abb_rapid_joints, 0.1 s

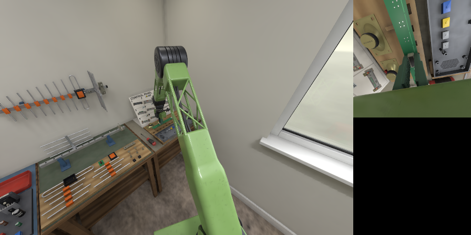R joints -5 43 97 0 39 66, 893 65 42, 0 0 -100, -87 -49 0, 12. Torso joints 555. Base. Camera 25 170 701, 79 -23 -56, -28 -96 0
MoveAbsJ [-4.6,43.4,97.2,-0.3,39.4,65.7], vmax, fine, tool0;
g_MoveTo 12.0;
Set_torso [555.0];
Set_base [0.0,0.0,0.0];

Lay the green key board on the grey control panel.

MoveAbsJ [-2.7,42.3,99.7,-0.4,38.2,64.0], vmax, fine, tool0;
g_MoveTo 8.0;
Set_base [0.1,-0.1,0.0];
